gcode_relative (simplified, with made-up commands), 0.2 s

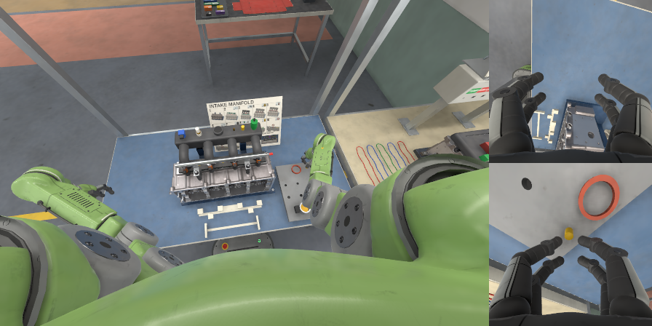R 494 -450 43, 12 -13 -98, 71 70 -1, 23, tips 18 -20 147, 18 19 147, -18 19 147, -18 -19 147. L 335 517 237, 0 -1 -100, 98 18 0, 84, tips 18 50 146, 18 -50 147, -18 -50 147, -18 50 147. Base. Camera 95 -9 936, 45 -6 -89, -14 -99 0

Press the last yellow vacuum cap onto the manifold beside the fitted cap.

T1 G91 G1 X0.1 Y-0.9 Z-11.4 A0.0 B0.0 C0.0 S23.1
T2 G91 G1 X0.0 Y0.0 Z0.0 A0.0 B0.0 C0.0 S84.3
